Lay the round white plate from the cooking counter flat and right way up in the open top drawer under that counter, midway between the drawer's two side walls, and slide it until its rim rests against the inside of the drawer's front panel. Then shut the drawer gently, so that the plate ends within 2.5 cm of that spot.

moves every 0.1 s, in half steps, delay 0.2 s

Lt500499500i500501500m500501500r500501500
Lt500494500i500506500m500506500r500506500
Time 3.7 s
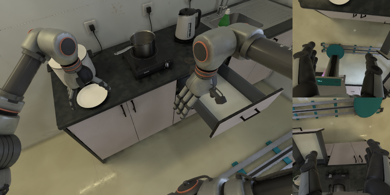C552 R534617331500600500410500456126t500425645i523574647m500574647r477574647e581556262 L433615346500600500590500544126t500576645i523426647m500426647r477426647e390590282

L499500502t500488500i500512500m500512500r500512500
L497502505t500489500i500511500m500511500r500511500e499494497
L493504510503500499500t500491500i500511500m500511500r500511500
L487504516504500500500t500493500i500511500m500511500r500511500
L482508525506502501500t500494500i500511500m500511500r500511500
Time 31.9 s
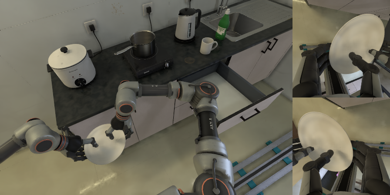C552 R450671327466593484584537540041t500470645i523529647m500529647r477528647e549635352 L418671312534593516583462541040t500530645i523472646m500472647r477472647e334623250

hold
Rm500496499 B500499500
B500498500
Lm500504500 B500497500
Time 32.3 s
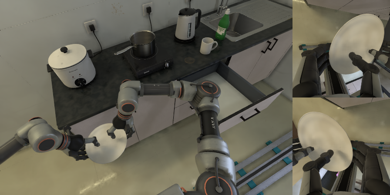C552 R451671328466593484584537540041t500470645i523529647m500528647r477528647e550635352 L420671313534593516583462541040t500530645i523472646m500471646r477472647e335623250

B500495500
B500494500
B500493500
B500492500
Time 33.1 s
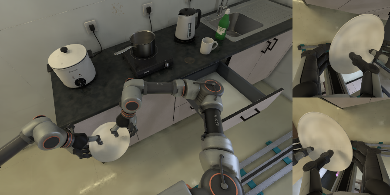C552 R455671330467593484584537540040t500470645i523529647m500528647r477528647e555635354 L424671315534593516583462541040t500530645i523472646m500471647r477472647e340623253

Rm500497499 B500490500
B500491500
B499492500
Rm500497500 B499492500
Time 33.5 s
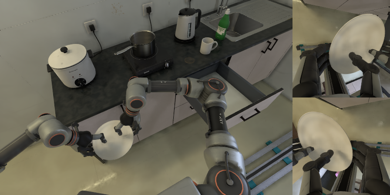C552 R460671332467593484584537540040t500470645i523529647m500528646r477528647e559635356 L428671317534593516583462541040t500530645i523472646m500471647r477472647e344623255

B501493500
Rm500497500 B501495500
B499496500
hold
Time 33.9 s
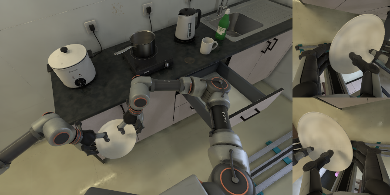C552 R463671333466593484584537540041t500470645i523529647m500529646r477528647e562635358 L431671318534593516583462541040t500530645i523472646m500472647r477472647e347623256

B501499500
B501499500
B499498500
B499496500
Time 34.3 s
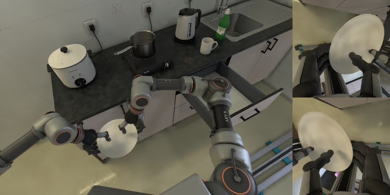C552 R464671334466593484584537540041t500470645i523529647m500529647r477528647e563635358 L432671319534593516583462541040t500530645i523472646m500472647r477472647e348623257

B500494500
B500493500
B500492500
B500492500
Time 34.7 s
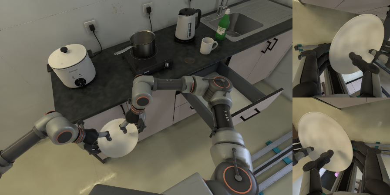C552 R465671334467593484584537540041t500470645i523529647m500529647r477528647e564635359 L434671319534593516583462541040t500530645i523472646m500472647r477472647e349623257

B500491500
B500490500
B500490500
Rm500496499 Lm500504500 B500490500
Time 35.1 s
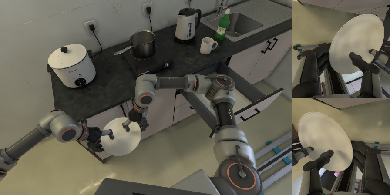C552 R469671336467593484584537540041t500470645i523529647m500529647r477528647e568635360 L437671321534593516583462541040t500530645i523472646m500472647r477472647e353623259

B500490500
B500491500
Lm500504499 B500492500
B500493500
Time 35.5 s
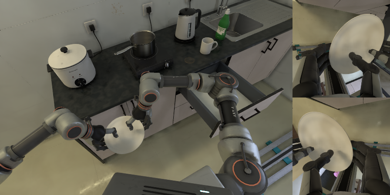C552 R473671338467593484584537540041t500470645i523529647m500529647r477528647e572635362 L441671323534593516583462541040t500530645i523472646m500471647r477472647e357623261

B500494500
B500495500
B500497500
hold
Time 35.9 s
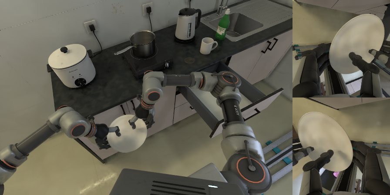C552 R476671340466593484584537540041t500470645i523529647m500529647r477528647e575635364 L444671324534593516583462541040t500530645i523472646m500472647r477472647e360623262

B500499500
B500498500
Lm500504498 B500497500
B500496500
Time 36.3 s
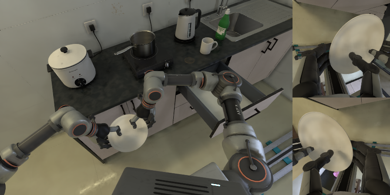C552 R476671340467593484584537540041t500470645i523529647m500529647r477528647e575635364 L445671325534593516583462541040t500530645i523472646m500472647r477472647e361623262

B500494500
Lm500503499 B500492500
B500491500
B500491500
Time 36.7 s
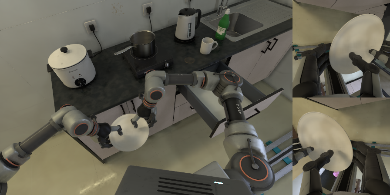C552 R478671341467593484584537540041t500470645i523529647m500529647r477528647e577635365 L446671326534593516583462541040t500530645i523472646m500472646r477472647e362623263

B500491500
Lm500503500 B500490500
B500490500
B500490500
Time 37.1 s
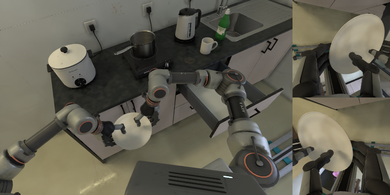C552 R482671343466593484584537540041t500470645i523529647m500528647r477528647e581635367 L450671327534593516583462541040t500530645i523472646m500472646r477472647e366623265

B500491500
B500491500
B500492500
B500494500
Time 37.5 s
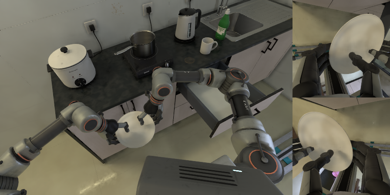C552 R486671344466593484584537540041t500470645i523529647m500528647r477528647e585635369 L454671329534593516583462541041t500530645i523472646m500471647r477472647e370623267

B500495500
B500496500
B500497500
hold
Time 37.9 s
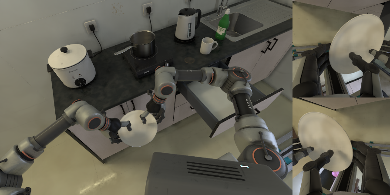C552 R488671346466593484584537540041t500470645i523529647m500528647r477528647e587635370 L457671331534593516583462541041t500530645i523472646m500471647r477472647e372623268

hold
B500498500
Lm500504499 B500496500
B500494500
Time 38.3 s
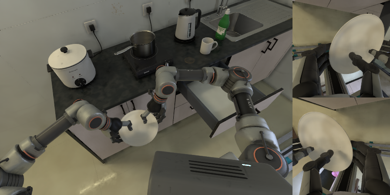C552 R489671346466593484584537540041t500470645i523529647m500528647r477528647e588635370 L457671331534593516583462541041t500530645i523472646m500471647r477472647e373623269

B500493500
B500492500
B500492500
B500491500
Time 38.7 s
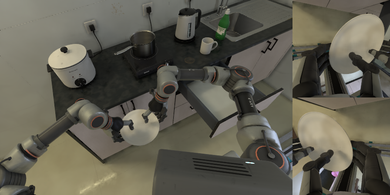C552 R491671347466593484584537540041t500470645i523529647m500528647r477528647e590635371 L459671332534593516583462541040t500530645i523472646m500471647r477472647e375623270

B500490500
B500490500
B500490500
B500490500
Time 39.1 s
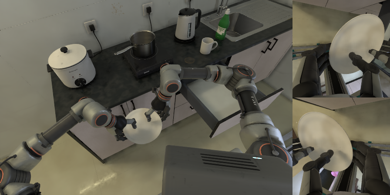C552 R495671349467593484584537540041t500470645i523529647m500528647r477528647e594635373 L463671334534593516583462541040t500530645i523472646m500471647r477472647e379623271

B500491500
B500492500
B500493500
B500494500
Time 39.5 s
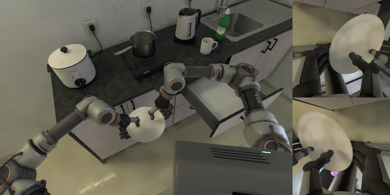C552 R499671351466593484584537540041t500470645i523529647m500528647r477528647e598635375 L467671336534593516583462541040t500530645i523472646m500471647r477472647e383623273

B500495500
hold
B500499500
B500499500
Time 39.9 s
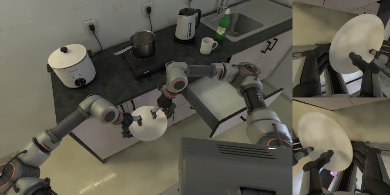C552 R501671352466593484584537540041t500470645i523529647m500528647r477528647e600635376 L469671337534593516583462541040t500530645i523472646m500471647r477472647e385623274

B500498500
B500497500
B500495500
Lm500504499 B499494500
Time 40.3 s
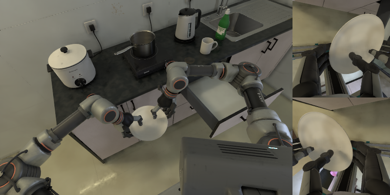C552 R502671352467593484584537540041t500470645i523529647m500528647r477528647e601635376 L470671337534593516583462541040t500530645i523472646m500471647r477472647e386623275

B499493500
B501492500
B501491500
B499490500
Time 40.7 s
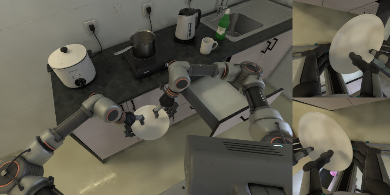C552 R504671353467593484584537540041t500470645i523529647m500528647r477528647e603635377 L472671338534593516583462541040t500530645i523472646m500472647r477472647e388623275

B499490500
B500490500
B500490500
B500491500
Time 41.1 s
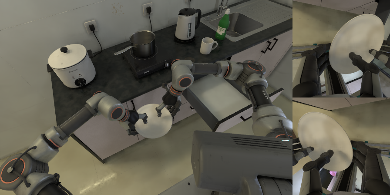C552 R508671355466593484584537540041t500470645i523529647m500528647r477528647e607635379 L476671340534593516583462541040t500530645i523472646m500472647r477472647e392623277

Rm500496500 B500492500
B500492500
B500493500
Rm500496499 B500495500
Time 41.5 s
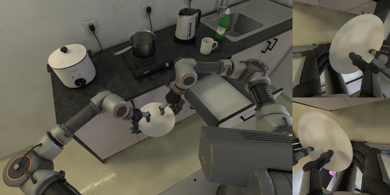C552 R512671357466593484584537540041t500470645i523529647m500528647r477528647e611635381 L480671342534593516583462541040t500530645i523472646m500472647r477472647e396623279

B500496500
hold
B500499500
B500499500
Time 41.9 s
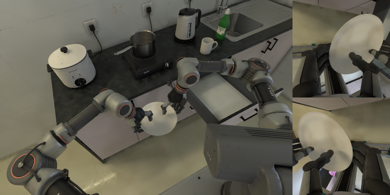C552 R514671358466593484584537540040t500470645i523529647m500528647r477528647e613635382 L482671343534593516583462541040t500530645i523472646m500472647r477472647e398623280

Lm500504500 B500498500
B500496500
B500494500
B500493500
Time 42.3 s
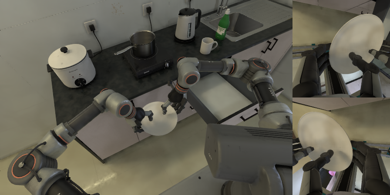C552 R514671358467593484584537540040t500470645i523529647m500528647r477528647e613635382 L483671343534593516583462541040t500530645i523472646m500471647r477472647e398623280

Rm500497498 B500492500
Lm500504499 B500491500
B500491500
Rm500497499 B500491500
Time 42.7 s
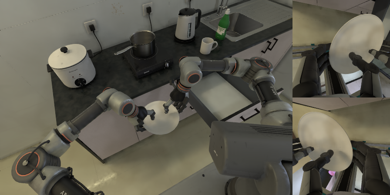C552 R517671359467593484584537540041t500470645i523529647m500528647r477528647e616635384 L485671344534593516583462541040t500530645i523472646m500471647r477472647e401623282

B500490500
Lm500504498 B500490501
Rm500497500 B500490500
B500491500
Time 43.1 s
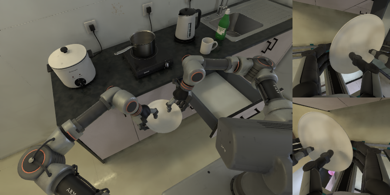C552 R521671361467593484584537540041t500470645i523529647m500529646r477528647e620635385 L489671346534593516583462541040t500530645i523472646m500472647r477472647e405623284

B500492500
Rm500496500 B500493500
B500494500
Lm500503500 B500495500
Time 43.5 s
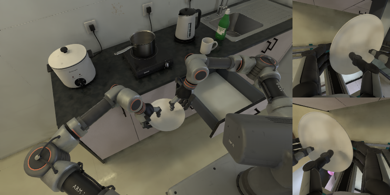C552 R525671363466593484584537540041t500470645i523529647m500529646r477528647e623635387 L493671348534593516583462541039t500530645i523472646m500472646r477472647e409623285

B500497500
Lm500503500
Rm500496499 B500499500
B500498500
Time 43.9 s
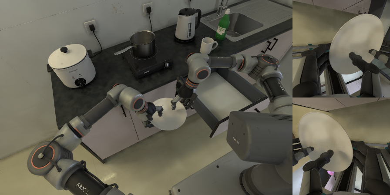C552 R527671364466593484584537540041t500470645i523529647m500529647r477528647e625635388 L495671349534593516583462541040t500530645i523472646m500472647r477472647e411623286

B500497500
B500495500
B500494500
B500493500
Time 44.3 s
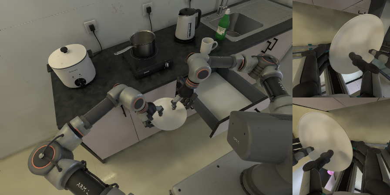C552 R527671364467593484584537540041t500470645i523529647m500528647r477528647e626635389 L495671349534593516583462541040t500530645i523472646m500471647r477472647e411623287

B500492500
B500490500
B500490500
B500490500
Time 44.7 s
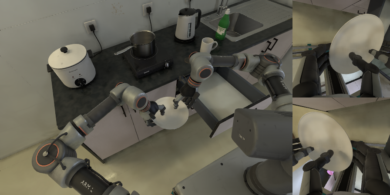C552 R530671366467593484584537540041t500470645i523529647m500528647r477528647e629635390 L498671350534593516583462541040t500530645i523472646m500471647r477472647e414623288

Lm500504499 B500490500
Rm500496498 B500490500
B500491500
B500492500
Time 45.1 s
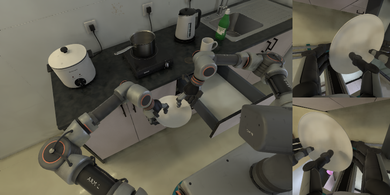C552 R534671368467593484584537540041t500470645i523529647m500528647r477528647e633635392 L502671352534593516583462541040t500530645i523472646m500471647r477472647e418623290

Rm500497499 B500492500
B500493500
Rm500497500 B500495500
B500497500
